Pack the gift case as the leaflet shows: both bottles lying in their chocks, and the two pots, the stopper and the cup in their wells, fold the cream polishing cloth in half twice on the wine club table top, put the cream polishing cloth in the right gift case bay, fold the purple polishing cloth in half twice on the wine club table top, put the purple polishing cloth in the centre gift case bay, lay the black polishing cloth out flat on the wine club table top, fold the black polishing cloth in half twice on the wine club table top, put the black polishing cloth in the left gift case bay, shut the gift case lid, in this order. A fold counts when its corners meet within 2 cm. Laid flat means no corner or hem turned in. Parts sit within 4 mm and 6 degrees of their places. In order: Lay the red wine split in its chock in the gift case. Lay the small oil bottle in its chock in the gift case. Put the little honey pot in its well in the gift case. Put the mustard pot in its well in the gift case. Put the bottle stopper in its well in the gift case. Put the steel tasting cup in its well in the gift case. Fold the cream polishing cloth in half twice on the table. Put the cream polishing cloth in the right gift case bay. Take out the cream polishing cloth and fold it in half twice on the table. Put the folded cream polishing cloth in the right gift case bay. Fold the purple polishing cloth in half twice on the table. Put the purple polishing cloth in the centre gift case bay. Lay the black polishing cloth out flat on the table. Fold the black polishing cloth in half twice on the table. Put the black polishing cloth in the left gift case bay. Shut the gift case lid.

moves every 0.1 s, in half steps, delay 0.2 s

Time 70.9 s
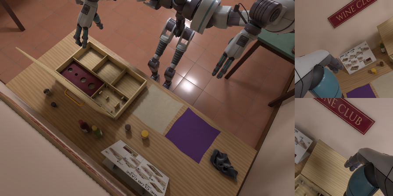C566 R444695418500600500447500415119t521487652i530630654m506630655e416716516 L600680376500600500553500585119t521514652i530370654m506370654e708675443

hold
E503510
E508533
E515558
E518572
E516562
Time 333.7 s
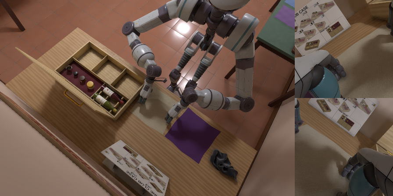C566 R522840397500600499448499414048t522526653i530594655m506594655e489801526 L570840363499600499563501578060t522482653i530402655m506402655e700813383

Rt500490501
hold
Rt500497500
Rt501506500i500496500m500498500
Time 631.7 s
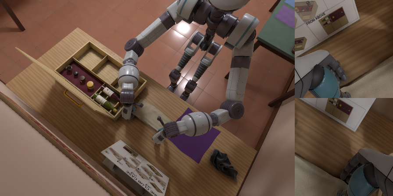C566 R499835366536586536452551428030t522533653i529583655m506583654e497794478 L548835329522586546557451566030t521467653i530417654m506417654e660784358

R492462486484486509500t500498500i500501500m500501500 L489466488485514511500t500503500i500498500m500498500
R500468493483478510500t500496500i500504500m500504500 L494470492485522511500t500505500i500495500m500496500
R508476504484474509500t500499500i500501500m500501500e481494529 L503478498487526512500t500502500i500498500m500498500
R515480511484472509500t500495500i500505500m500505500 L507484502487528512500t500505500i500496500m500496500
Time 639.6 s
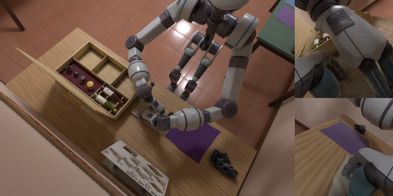C566 R542840372499600500580500440054t521520653i530595655m506595654e497803492 L527840354500600500580500440055t521479653i530404654m506404654e653790362

Rt500504500i500495500m500495500 L500508497t500497500i500504500m500504500
Rt500504500i500495500m500495500 Lt500497500i500504500m500504500
Rt500504500i500495500m500495500 Lt500497500i500504500m500504500
R497506500t500504500i500495500m500495500 Lt500497500i500504500m500504500
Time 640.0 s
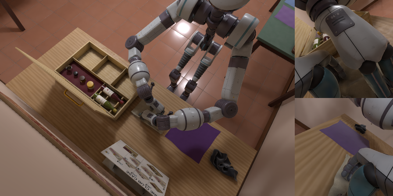C566 R542840372499600500580501440045t521525653i529591655m506589654e497802492 L527840354500600499580499440048t521476653i529407654m506409654e653790362

Rt500504500i500495500m500495500 Lt500497500i500504500m500504500
R497508500t500504500i500495500m500495500 Lt500497500i500504500m500504500
Rt500504500i500495500m500495500 Lt500497500m500504500
Rt500504500i500495500m500495500 Lt500497500i501504500m500504500
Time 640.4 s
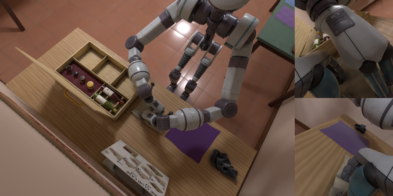C566 R542840372499600501580501440035t522529653i529586654m506583654e497802492 L526840354500600499580500440042t521473653i529409654m506414654e653790362

Rt500505500i501495500m500495500 Lt500497500m500504500
R498506501t500505500i501495500m500495500 Lt500497500i500504500m500504500
Rt500505500i500496500m500495500 Lt500497500i500504500m500504500
Rt500505500i500496500m500495500 Lt500496500m500504500
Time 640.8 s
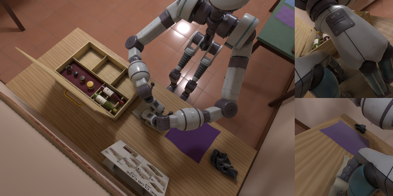C566 R542840372499600501580501440026t522533653i529581654m506577654e497802492 L527840354500600499580499440035t522470653i530412654m506418654e653790362

R499508498t500505500i500496500m500495500 Li500504500m499504500
Rt500505500i500496500m500495500 Lt500496500i500504500m499504500
Rt500505500i500496500m500495500 Lt500496500m500504500
R497506500t500506500i500496500m500495500 Li500504500m500504500
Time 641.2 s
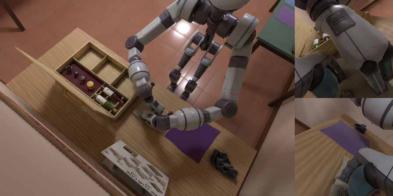C566 R542840372498600501580502440014t522538653i530575654m506571655e497802492 L526840354500600499580499440027t522466653i530415654m506423654e653790362

Rt500506500i500496501m500495500 Lt500496500i500504500m500504500
Rt500506500i500496501m500495500 Lt500496500m500504500
Rt500506500i500495500m500495500 Li500504500m500504500
Rt500507499i500493499 Lt499496500i500504500m500504500
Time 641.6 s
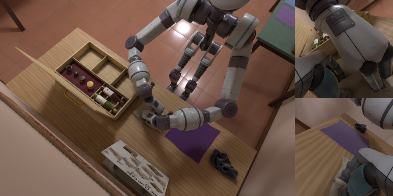C566 R542840372498600501580502440004t522544654i530570655m506566655e497802492 L526840354500600499580499440019t522463653i530419654m506428654e653790362

Rt500503499i500493499 Lt499496500m500505500
Rt500506498i500495499 Lt500496500i500504500m500505500
Rt500511497i500495498m500496498 Lt500496500i500504500m500505500
Rt501517495i500493496m500495497 Lt500496500m500505500
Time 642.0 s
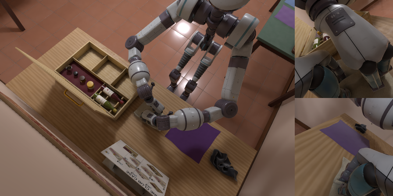C566 R542840372498600501580502440000t522545655i530566656m506563656e497802492 L527840354501600499580499440010t521458653i530423654m506433654e653790362

Rt502521494i499490496m501493497 Lt500495500i500504500
L500508497500500497500t500494500
Lt500499500i500504501m500501500
L500508497t500499499i500504500
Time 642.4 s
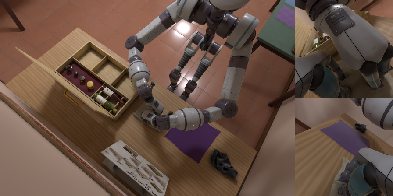C566 R542840372498600501580502440000t521545654i530566655m505563655e497802492 L527840354501600499580499440004t521456654i530427654m505437655e653790362

Li500506500
Li500507499
hold
Lt500496499i500503499m500502499
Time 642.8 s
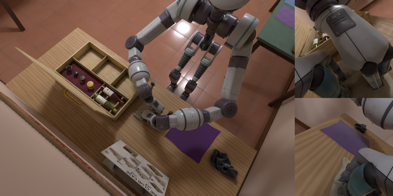C566 R542840372498600501580502440000t522546654i529566655m506562655e497802492 L527840354501600499580498440002t522456654i530431655m505438655e652790362

Lt500490497i500505498m501504498
Lt501485496i500508497m501505498
Lt501483495i500509496m501506497
R500506500
hold
L500506497
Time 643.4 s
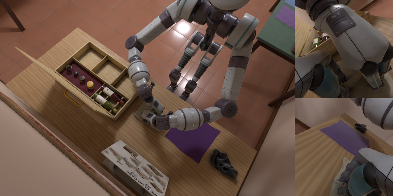C566 R542840372498600501580502440000t522546654i529566655m506562655e497802492 L527840354502600499580498440000t522456654i530435654m506438655e652790362

hold
R500504500
hold
hold
L500504497
R500506500
L500506497
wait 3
R500498500 L502498499500500500500
R500488500 L502488499
R500478500 L500478497
R498470501500498497500 L500468497501500502500
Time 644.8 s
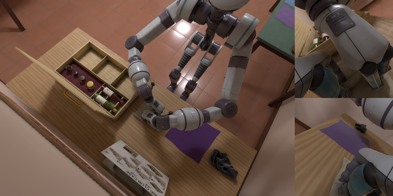C566 R542839372498600501580502440000t522546654i529566655m506563656e497802492 L527840354502600499580498440000t522456653i530435654m506438655e652790362

R498468501 L503468500
R498468501500500497500 L503470500501500502500
R501470502 L500470500
R498470501 L498470501
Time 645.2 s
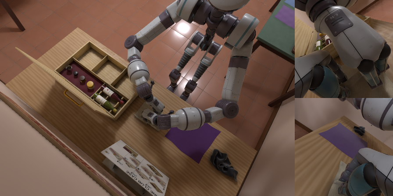C566 R541833372499600501580501440000t522546654i529566655m506563656e496800491 L527833354501600499580499440000t522455653i530435654m506438655e653788361

R498468504 L496468505
R498468507 L496468508
R498470507 L496468508
R496472508 L498470507
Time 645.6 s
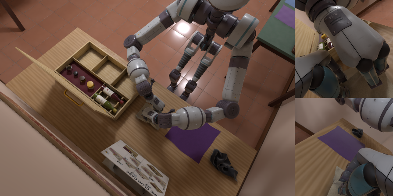C566 R541826372500600501580501440000t522546654i529566655m506563656e494798490 L527827354500600500580500440000t522455653i530435654m506438655e653786360

R497472510 L498472507
R497470510 L498470507
R496468508 L498468507
R495468506 L498468507e497482492
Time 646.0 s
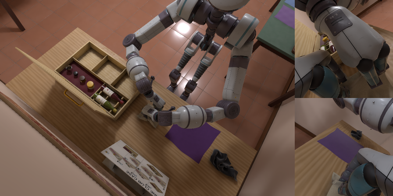C566 R541820374500600501580501440000t522546654i529566655m506563656e493796491 L526821356500600500580499440000t522455653i530435654m506438655e653784359

R498470507 L496472508e497484492
R499472508 L494472509e495486494
R495474511 L494474512
R491470512 L491470514
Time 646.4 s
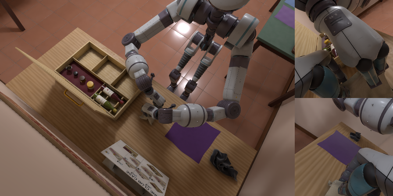C566 R540814375500600501580501440000t522546654i529566655m506563656e491794491 L526814357500600500580499440000t522455653i530435654m506438655e652781357

R489472515 L489474515
R487474517 L486476515
R486474518 L486476515
R487474517 L487474517
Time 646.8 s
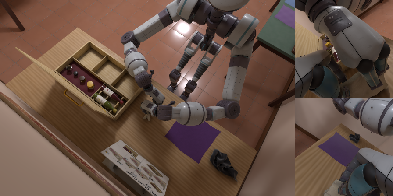C566 R538808378500600501580501440000t522546654i529566655m506562656e489791492 L524808360500600500580499440000t522455653i530435654m506438655e650779357

R489476515 L490474517
R491478514 L489476515
R491482512 L489482513
R493488508 L492490509
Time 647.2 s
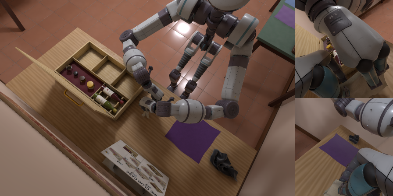C566 R536803381500600501580501440000t522546654i529566655m506562656e487789494 L521803364500600500580499440000t522455653i530435654m506438655e647777356

hold
R498498501 L500498500
hold
hold
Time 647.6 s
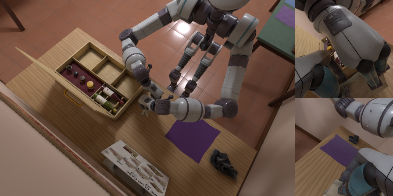C566 R534801383500600501580501440000t522546654i529566655m506562656e486788495 L520801365501600500580499440000t522455653i530435654m506437655e645776356

hold
hold
hold
hold
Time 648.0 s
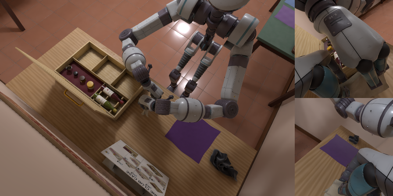C566 R534800383500600501580501440000t522546654i529566655m506562656e486788495 L520801365500600500580500440000t522455653i530435654m506438655e645776356

hold
hold
hold
hold
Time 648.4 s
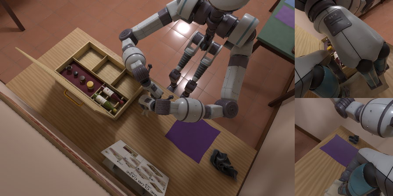C566 R534800383500600501580501440000t522546654i529566655m506562656e486788495 L520801365500600500580500440000t522455653i530435654m506438655e645776356

hold
hold
hold
hold
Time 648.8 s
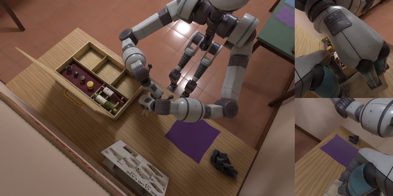C566 R534800383500600501580501440000t522546654i529566655m506562656e486788495 L520801365500600500580500440000t522455653i530435654m506438655e645776356

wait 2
R498508504 L498508504
R496516508 L496516508501500502500
R494524512497500500500 L494524512
R495528514 L494526512
R498530511 L497528510501500502500
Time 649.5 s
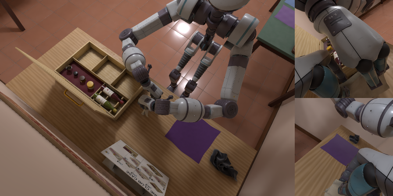C566 R534803384500600501580501440000t522546654i529566655m506562656e486789496 L519803366500600500580500440000t522455653i530435654m506438655e645777357

R504530505501500502500 L504526505
R512528499502500503500 L514526495502500503500
R518526494504500505500 L519524489504500505500
R520524490504500505500 L522524486504500505500
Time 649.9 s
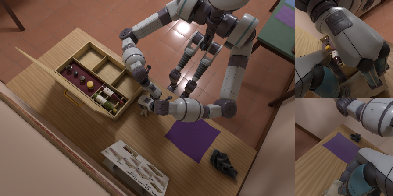C566 R534809386499600500580501440000t522546654i529566655m506562656e486791500 L519809368499600501580501440000t522455653i530435654m506438655e646781358

R522524489504500505500 L523524488504500505500
R522522486504500505500t501520493 L523526488505500506500
R525522484505500506500 L524524485506500508500e537514503
R524520482506500508500 L524522482506500508500
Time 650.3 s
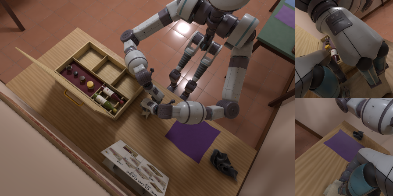C566 R538814384496600503580505440000t522546654i529566655m506563656e488793497 L524814365495600503580506440000t522455653i530435654m506438655e652784359

R524520482506500508500 L523520481506500508500
R524522482506500508500 L524524482506502508500
R523522481506500508500 L523522483506500508500
R523522481506500508500 L524522482505500506500
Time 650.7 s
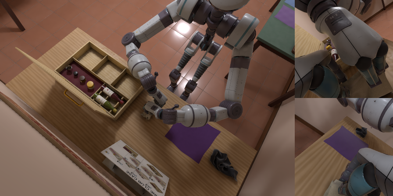C566 R543818380491599507580512441000t522546654i529566655m506563656e491793491 L528818362490599508579513441000t522455653i530435654m506438655e659788360

R524522482506502508500 L525522484506500505500
R527522483504500509500 L523522483506500508500
R524520482503500508500 L521520482506500508500
R526520481505500506500 L523522481506500508500
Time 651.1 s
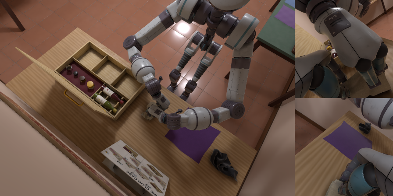C566 R547823377485598512578519441000t522546654i529566655m506562656e494794484 L533823359485598512578519441000t522455653i530435654m506438655e665791361

R524520482506500508500 L524522482508500507500
R526520481507500510500 L525522479506500508500
R524520482507500510500e514492465 L525520479506500508500
R526520481506500508500 L525520479506500508500
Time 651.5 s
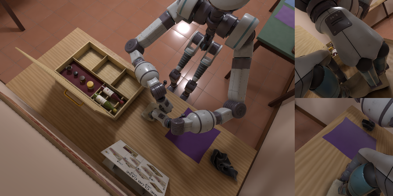C566 R552827373480597515577525442000t522546654i529566655m506563656e498794478 L537827355479596516577527442000t522455653i530435654m506438655e671795364

R524522482504500509500 L524522482507500510500
R526522481504500509500 L524522482507500510500
R526520481507500510500 L524520482506500508500
R527520483507500510500 L524520482506500508500
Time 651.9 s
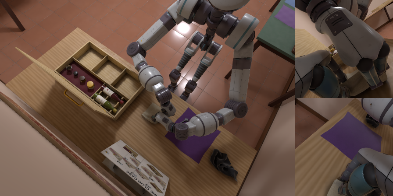C566 R557831369473594520575533443000t522546654i529566655m506563656e501793470 L542831352473594520575534444000t522455653i530435654m506438655e675798366

R524520482506500508500 L523520483506500508500
R519516486505500506500 L519518486505500506500
R513508491504500505500 L512510489504500505500
L506506495
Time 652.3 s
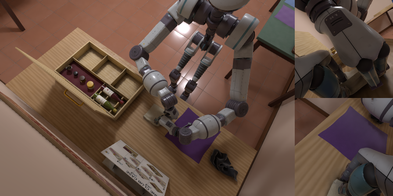C566 R562835366468592524573540445000t522546654i529566655m506563656e506793463 L547835348467591524573541445000t522455653i530435654m506438655e679802369

Le502496496
R500500500
hold
hold
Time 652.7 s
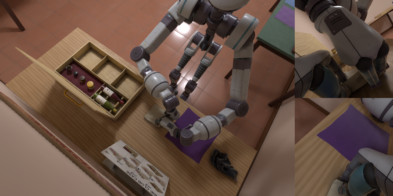C566 R563836365466591525572542446000t522546654i529566655m506563656e508793460 L548836347466590525572543446000t522455653i530435654m506438655e680802369

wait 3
R502498499t501518494i500490496m500495496 L502500499t501486496i499507498m500505498
R505496496t501513496i500494497m500498497 L505498496t500490497i499503499m500500498
R508496497t500503498i500501499m500505499 L507496492t499499499i500495500m500493499
R508496497t500503499i500500499m500503499 L507496492t499497499i500497500m500495499
